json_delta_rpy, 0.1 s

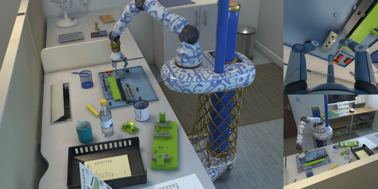R 427 -376 55, -1 0 -100, 100 0 -1, 52, tips 0 -34 147, 29 17 146, -29 17 147. Base. Camera 635 1588 1106, -15 -83 -54, -97 22 -6

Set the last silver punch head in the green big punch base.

{"arm": {"position": {"x": 0.1, "y": 0.6, "z": -8.9}, "grip": 0.37}}
